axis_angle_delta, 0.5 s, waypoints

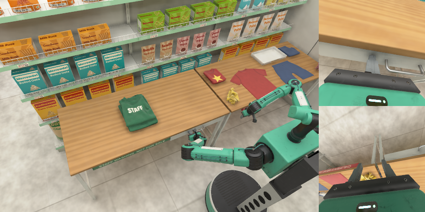R 458 -145 964, 24 -18 -95, 18 97 -14, 59. L 626 279 737, 85 -1 -53, -1 -100 0, 0. Base. Camera -139 1034 2359, 56 -30 -77, -43 -90 4

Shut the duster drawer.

right position: -0.1 0.0 0.1
left position: 1.2 0.1 0.0; rotation: 0.87 0.44 0.24 0.4
base: -0.1 0.0 0.0
